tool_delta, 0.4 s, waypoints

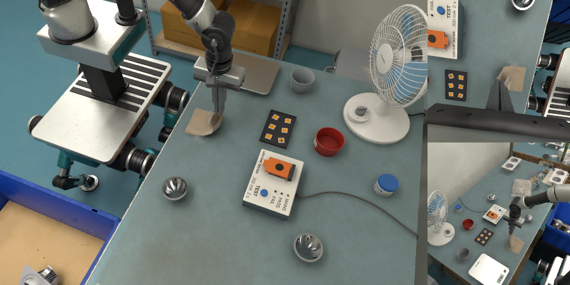R 12 771 643, 1 100 -1, -93 2 37, 2. Camera 890, -1 83 56, 100 1 0

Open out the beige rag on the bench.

R471479504498500499498
